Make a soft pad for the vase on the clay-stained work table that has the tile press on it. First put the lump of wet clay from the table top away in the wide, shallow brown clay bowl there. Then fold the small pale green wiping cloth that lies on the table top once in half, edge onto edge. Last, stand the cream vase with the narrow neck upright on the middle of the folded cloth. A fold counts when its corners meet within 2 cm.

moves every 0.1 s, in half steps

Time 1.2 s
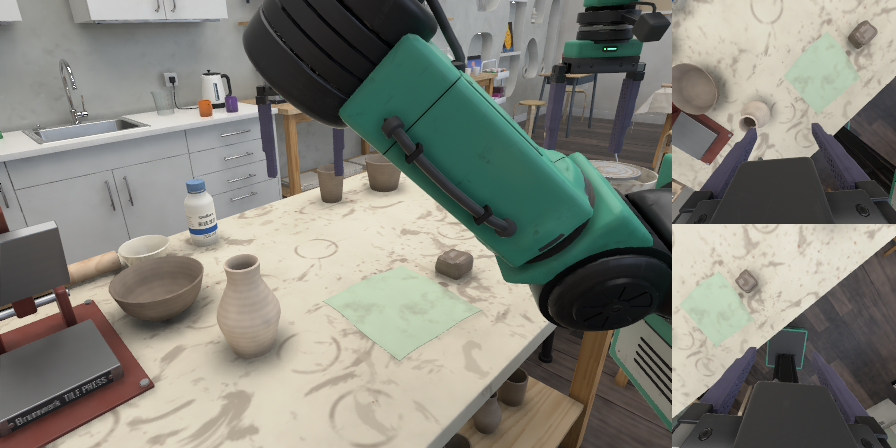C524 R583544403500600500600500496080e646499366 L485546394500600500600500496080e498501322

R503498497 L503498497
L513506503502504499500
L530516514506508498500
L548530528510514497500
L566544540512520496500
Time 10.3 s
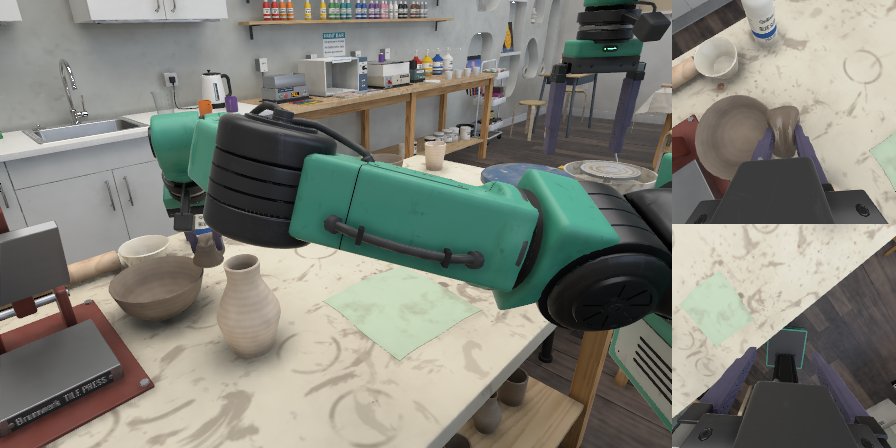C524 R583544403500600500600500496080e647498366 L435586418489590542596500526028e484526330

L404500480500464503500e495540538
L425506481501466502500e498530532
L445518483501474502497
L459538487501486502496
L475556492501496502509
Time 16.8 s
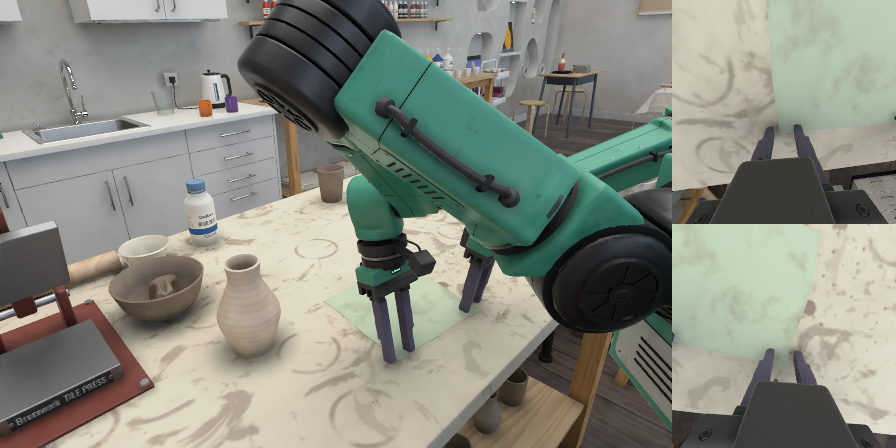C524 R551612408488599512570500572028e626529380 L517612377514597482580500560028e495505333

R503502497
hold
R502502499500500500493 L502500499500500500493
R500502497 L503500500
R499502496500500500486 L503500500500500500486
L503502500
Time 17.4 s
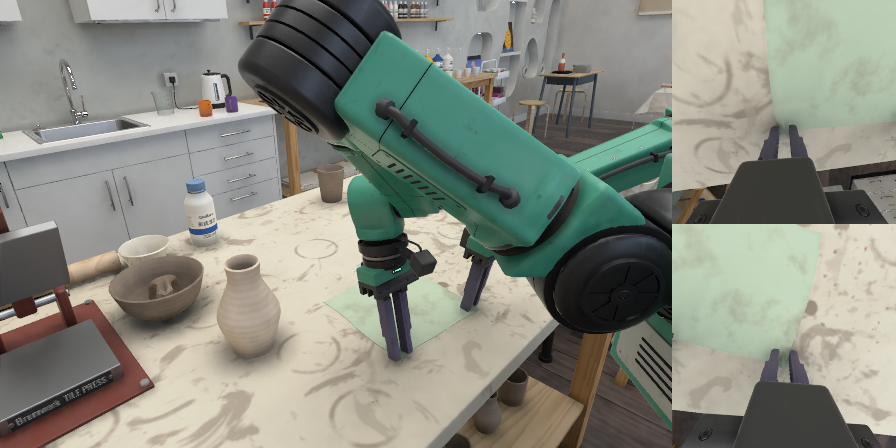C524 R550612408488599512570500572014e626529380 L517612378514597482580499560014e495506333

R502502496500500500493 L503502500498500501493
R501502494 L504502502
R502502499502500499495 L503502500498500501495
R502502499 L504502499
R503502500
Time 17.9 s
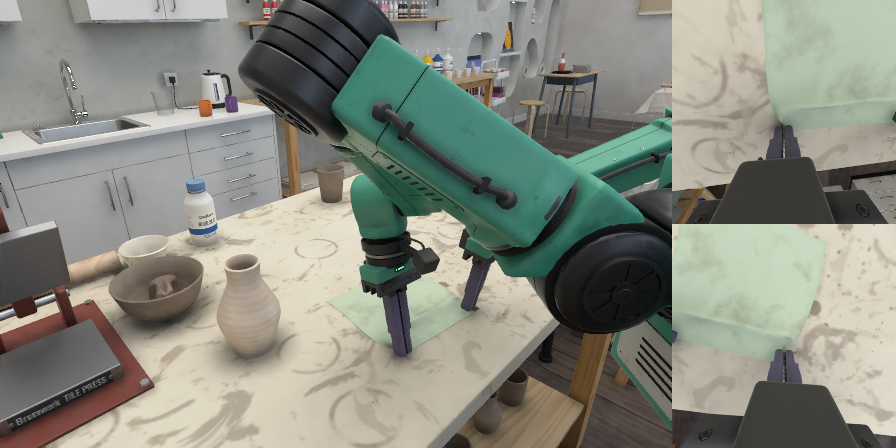C524 R550612407487598512570500572002e626529380 L518612379514597482580500561002e494506334

hold
R503500500 L500500497
R503490500 L500488497
R501476502 L499476498
R503468503 L499468498
R504468502 L499468498
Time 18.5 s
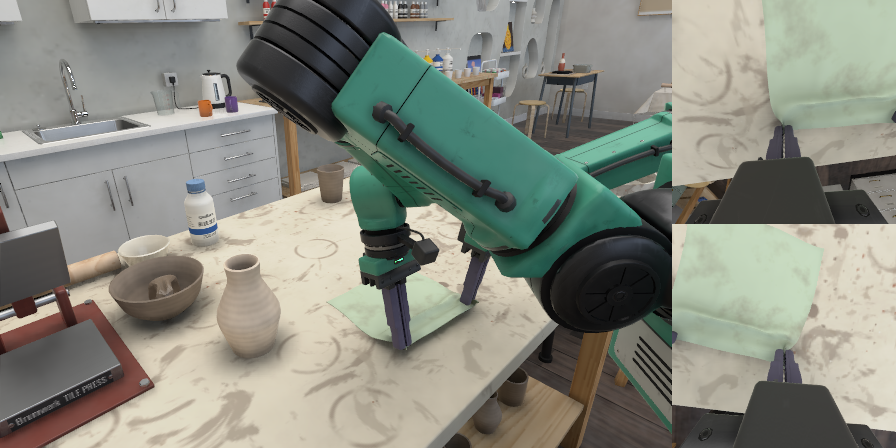C524 R549608407487598512570500572002e626527380 L518608379514597482580500561002e495505331

R503478500 L500480497
L500492497
hold
hold
R504498499
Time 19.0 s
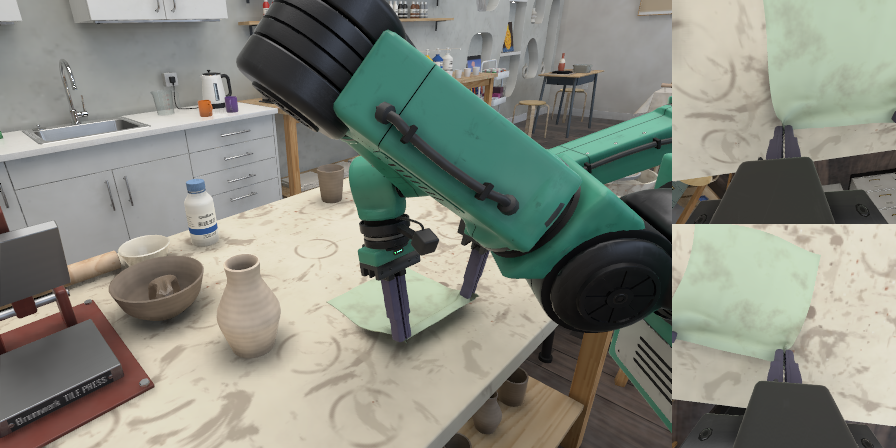C524 R549606408487599512570500572002e626527380 L518606380514597482580500560002e495504330

hold
R507480497503502500500e502484496 L501482494501504502500
R509454492504504502500e512468493 L501458494501506502500e514482479
R511424486507504505500e526456491 L501428492503510503500e513484461
R516400482508506507500e534446488 L500402490503512503500e501500445
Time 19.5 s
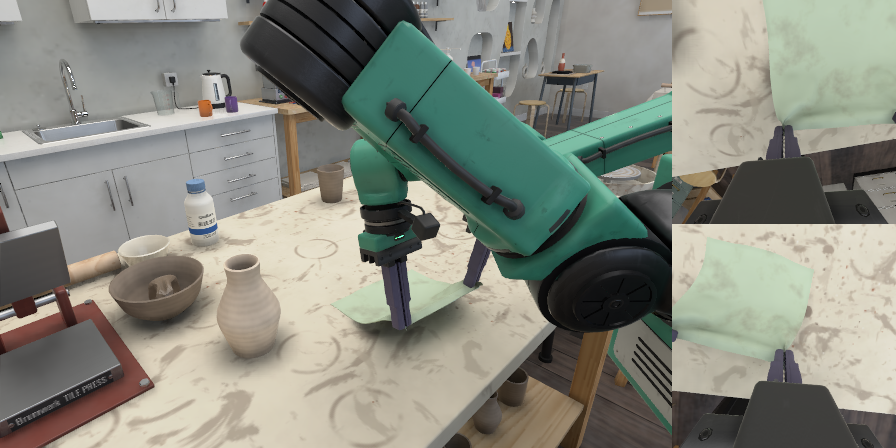C524 R550597406486598515571500570002e629520379 L517597379512598483582499557002e497502325

R518390478508508507500e535444482 L500392490504516505500e496510444
R517390476508510507500e532448479 L497392493505518506500e490518456
R515394475507510505500e530452476 L493396498508520507500
R515398475507510505500e525456474 L493400501509522505500
R508434494508508504500 L489436514508518507500
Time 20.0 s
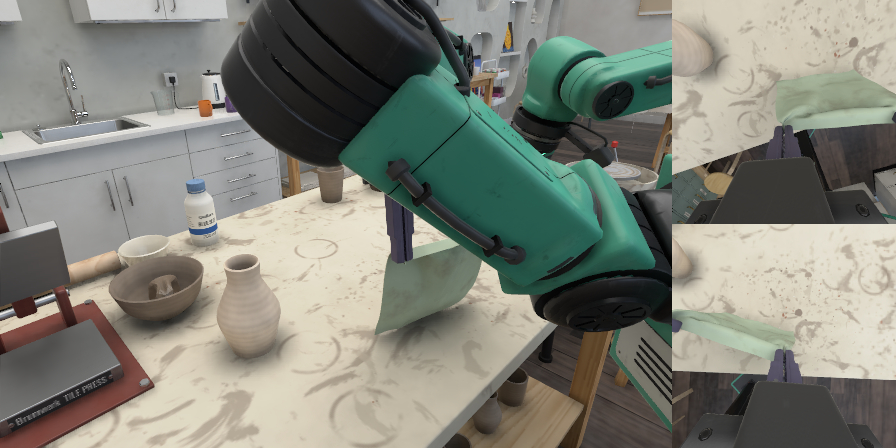C524 R553569400480595523577500564002e639507373 L516570379506599490590499543002e497504312

R496482524508506504500 L482484535504512505500
R485526548505504503500 L474528554503508503500
R479552563505502503500 L472552564
R478560564505502503500 L472560564
R481558562505502503500 L474560560
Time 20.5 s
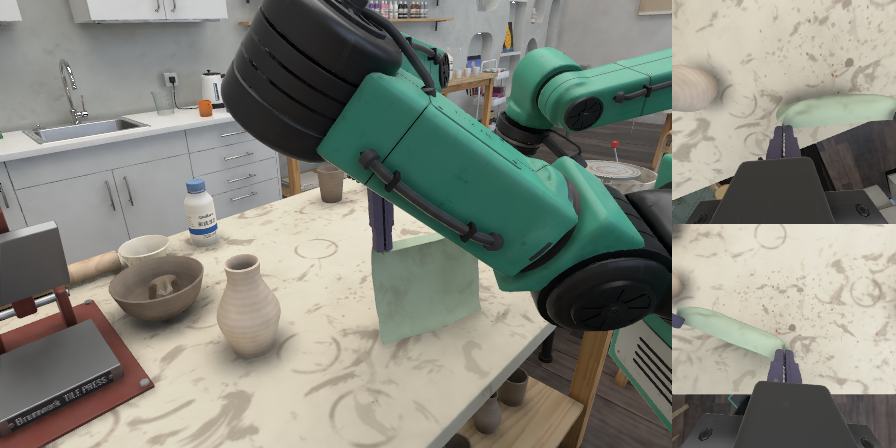C524 R548576411478594528578500562002e634512375 L510576393504600491593499537002e493507325

R482554561508500504500e466536512 L474558557
R482554561508500504500e464536509 L475556559
R488554543 L482556541
R500554516502500499500 L493554513
R511548486500500497500 L506548482e497506500
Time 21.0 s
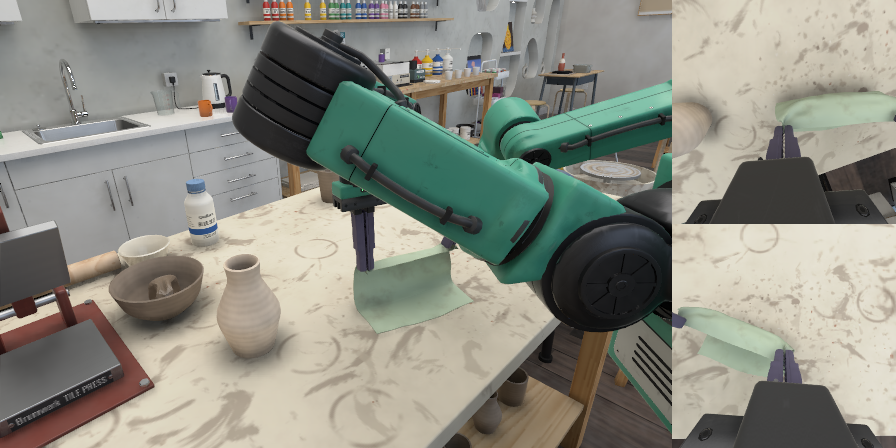C524 R543591423476592530578500562002e627521378 L506592405504600492593499537002e491513338

R521544460496502495500 L514544457
R524538457496502495500 L516536453
R519532466496500495500 L514532463
R513524481 L508524478498500501500
R509516492497502497500 L502516490
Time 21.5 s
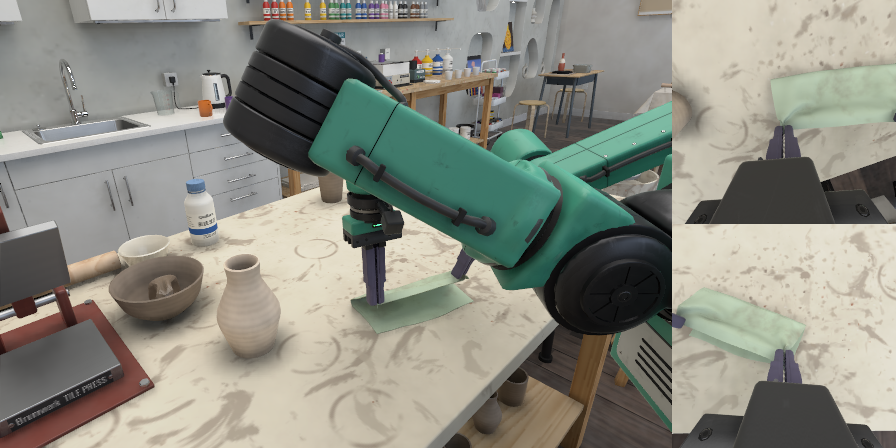C524 R547601415478594528578500562002e629522379 L509601396504600493593499537002e490513334

L501506494
hold
hold
hold
hold
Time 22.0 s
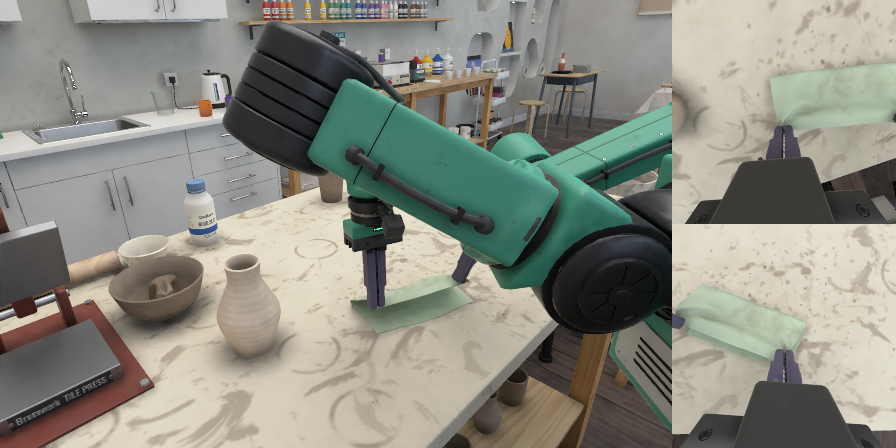C524 R547602414479594527579500562002e629523379 L509602396504600493593499537002e490513334

R507510499499496498500 L501510492496496501500
R509520498499492498500 L503520487492492499500
R509526498500492497500 L504524486492492499500
R509526498500494497500 L504524486494494499500
R510524497e496506501 L503524487497496500500
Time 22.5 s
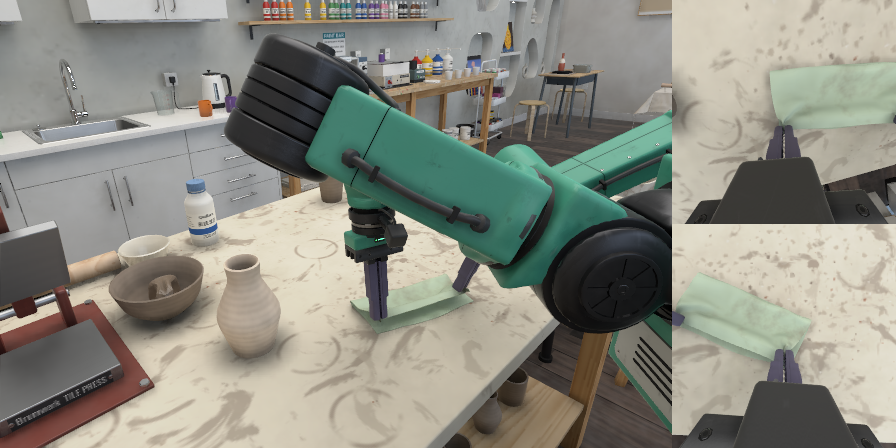C524 R547607414478594524575500566002e629525380 L510607394506599488591500542002e489515336

R511520494500500500518 L504522489498498501518
R509512495 L501512492
L502504496
hold
R502498499
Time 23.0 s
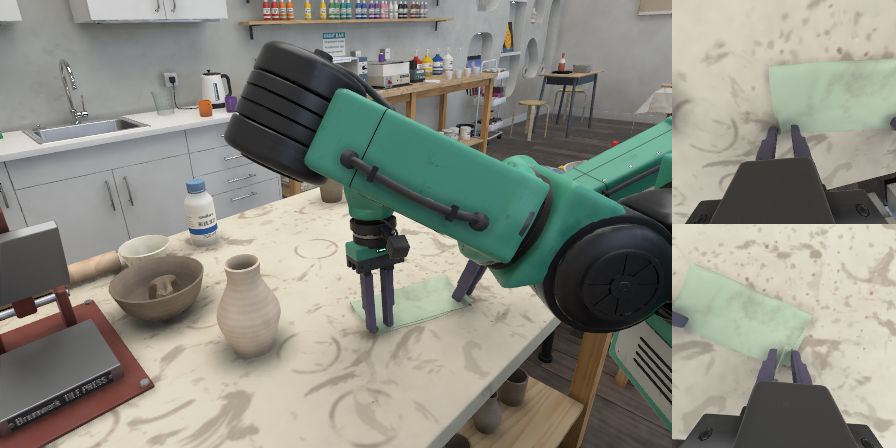C524 R549610413478595524575500566020e629526380 L511611393505599487591501543020e489516337

hold
hold
R502500499502500499490
R500502497502500499480
R500500497500500500500
R500500497
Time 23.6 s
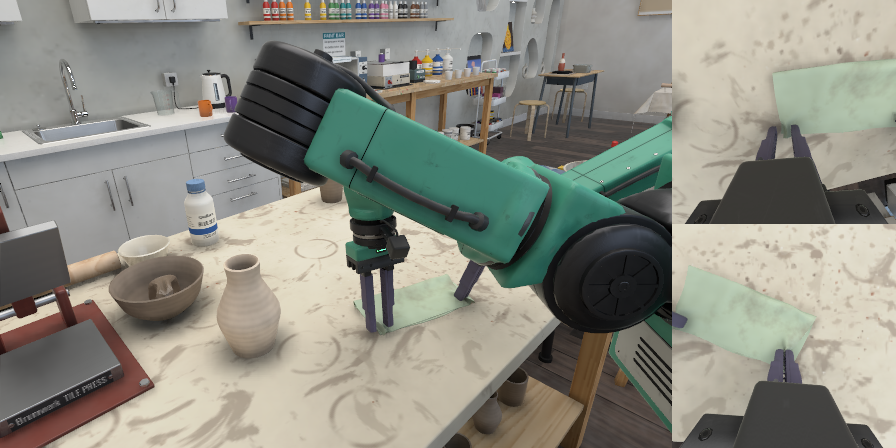C524 R548611413479595525575500566001e628526380 L511611393505599487591501542020e489516337

hold
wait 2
R502498499
R504494505
R506492511
R509496514
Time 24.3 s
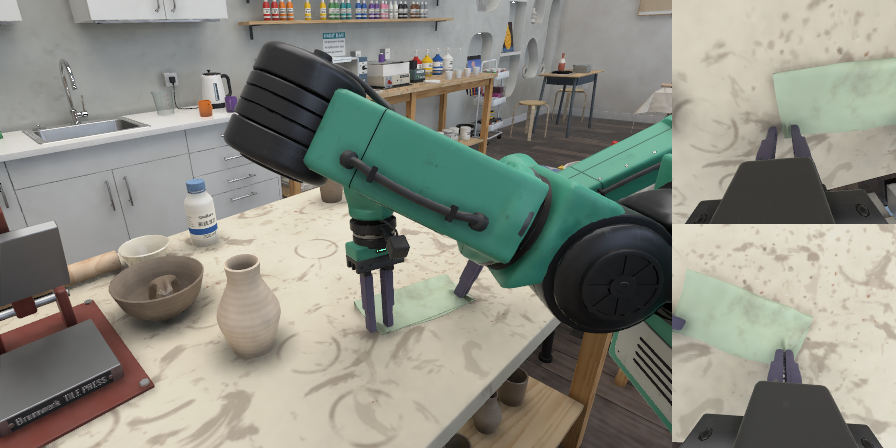C524 R549610415479595525575500566001e628526380 L511611393505599487591501543020e489516337

R507502512500500500518
R505502506
R503500500
hold
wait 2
R502478499 L500478497
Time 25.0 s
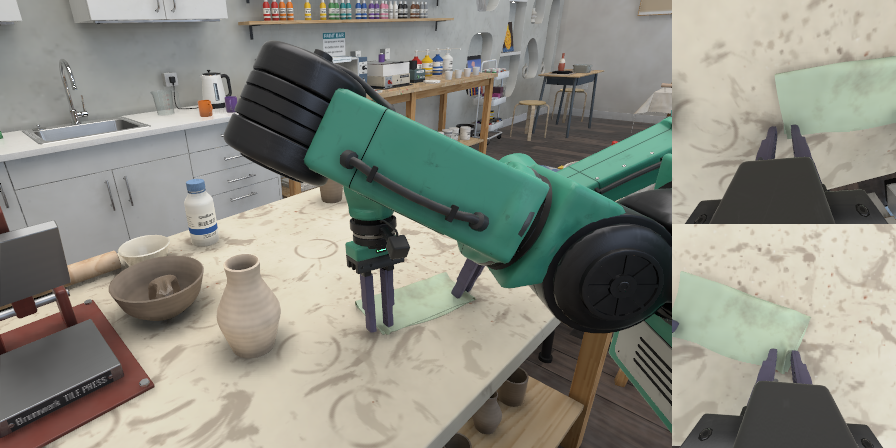C524 R549611417479595524575500566019e629527381 L511611393505599487591501542020e489516337

R504454499 L500454497500500500504
R514430499 L492430496e511472476
R530418502500500500508e531460493 L479414494503502500519e514468466
R558428507496506498500e545460492 L461412493507506502500e512472457
R580444510493514495509 L447418492508508504516
